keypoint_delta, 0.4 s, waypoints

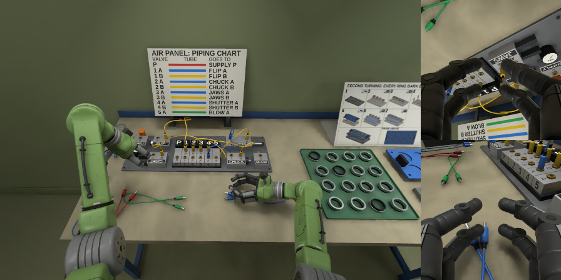R 93 692 422, -90 32 29, 31 0 95, 18, tips 19 -17 147, 18 17 146, -18 17 146, -18 -17 147. L -252 564 465, 21 93 31, -82 0 57, 22, tips 18 19 146, 18 -19 147, -18 -19 146, -18 19 147. Base. Head 0 46. Camera 743, 0 72 70, 100 0 0

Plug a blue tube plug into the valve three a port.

R499501500498501496501501504t500500500i500499500m500500500r500500499 L500500500503500497496500502t500499500i500500500m500499500r500501500
